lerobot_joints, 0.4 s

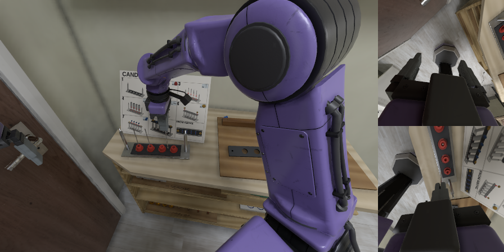R joints 158 -6 3 97 24 -73 -27, 511 -203 1033, -1 -1 -100, 77 -64 0, 2. L joints 158 14 23 90 5 -90 49, 511 186 1106, 0 0 -100, 0 -100 0, 94. Torso joints 705. Base. Head -34 43. Camera 119 -46 1426, 60 -41 -69, -56 -83 0
{"right_j1.pos": 158.0, "right_j2.pos": -5.6, "right_j3.pos": 2.7, "right_j4.pos": 96.5, "right_j5.pos": 24.4, "right_j6.pos": -72.6, "right_j7.pos": -27.3, "right_grip.pos": 2, "left_j1.pos": 157.8, "left_j2.pos": 13.9, "left_j3.pos": 23.0, "left_j4.pos": 89.6, "left_j5.pos": 5.0, "left_j6.pos": -89.6, "left_j7.pos": 49.4, "left_grip.pos": 100, "t1.pos": 704.8, "forward.pos": 0.0, "left.pos": 0.0, "turn_left.pos": 0.0, "pan.pos": -34.1, "tilt.pos": 43.4}

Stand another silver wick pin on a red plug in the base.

{"right_j1.pos": 153.4, "right_j2.pos": -6.5, "right_j3.pos": 4.8, "right_j4.pos": 90.9, "right_j5.pos": 24.4, "right_j6.pos": -73.1, "right_j7.pos": -27.5, "right_grip.pos": 0, "left_j1.pos": 157.8, "left_j2.pos": 13.9, "left_j3.pos": 23.0, "left_j4.pos": 89.6, "left_j5.pos": 5.1, "left_j6.pos": -89.7, "left_j7.pos": 49.4, "left_grip.pos": 100, "t1.pos": 704.8, "forward.pos": 0.0, "left.pos": 0.0, "turn_left.pos": 0.0, "pan.pos": -34.1, "tilt.pos": 43.4}
